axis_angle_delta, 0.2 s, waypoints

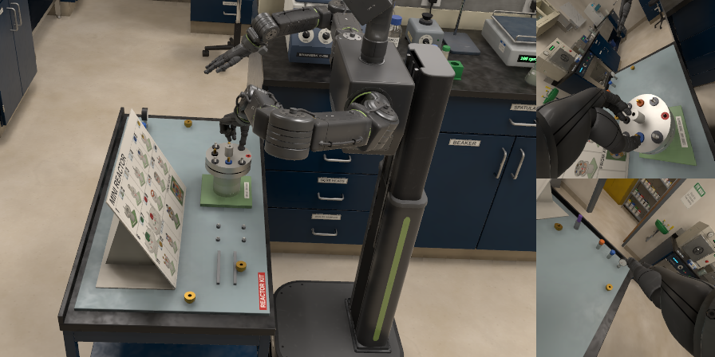R 407 -370 209, 0 -1 -100, 100 1 0, 23, tips 46 87 62, 23 120 82, 4 125 90, -15 122 82, -33 103 72. L 395 35 215, 0 0 -100, -53 85 0, 34, tips 12 -16 104, 20 -63 105, 5 -63 105, -8 -34 55, -18 -33 50. Base. Camera 452 1534 1146, -8 -82 -57, -100 4 8

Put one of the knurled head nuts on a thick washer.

right position: 0.0 0.0 0.0; rotation: -0.25 0.77 0.59 0.1; gripper: 2.3; thumb: 0.0 0.0 0.0; index: 0.0 0.0 0.0; middle: 0.0 0.4 -0.5; ring: 0.0 0.0 0.0; little: 0.0 -0.1 0.0
left position: 1.8 7.3 -1.0; rotation: 0.00 0.01 1.00 10.0; gripper: 3.5; thumb: 0.0 0.0 0.0; index: 0.0 0.0 0.0; middle: 0.0 0.0 0.0; ring: 0.0 0.0 0.0; little: 0.1 0.0 -0.1
base: 0.0 0.0 0.0
